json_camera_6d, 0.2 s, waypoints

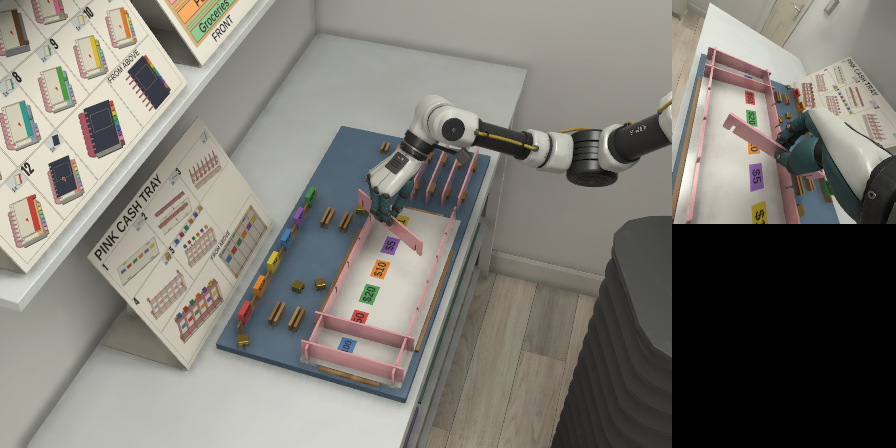R 107 -14 1621, -7 75 65, -78 37 -50, 0, tips 15 39 124, 24 53 125, 7 53 125, -10 42 56, -22 42 51. Base. Camera 1261, -2 -71 -70
{"arm": {"position": [0.107, -0.014, 1.621], "rotation": [0.616, 0.545, -0.568, -0.785, 0.365, -0.501], "gripper": 0.000, "thumb": [0.015, 0.039, 0.124], "index": [0.024, 0.053, 0.125], "middle": [0.007, 0.053, 0.125], "ring": [-0.010, 0.042, 0.056], "little": [-0.022, 0.042, 0.051]}, "base": [0.000, 0.000, 0.000]}

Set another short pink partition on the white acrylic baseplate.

{"arm": {"position": [0.098, 0.016, 1.590], "rotation": [0.738, 0.464, -0.490, -0.673, 0.448, -0.589], "gripper": 0.001, "thumb": [0.017, 0.053, 0.118], "index": [0.022, 0.047, 0.123], "middle": [0.006, 0.046, 0.122], "ring": [-0.011, 0.042, 0.056], "little": [-0.021, 0.041, 0.052]}, "base": [0.000, 0.000, 0.000]}
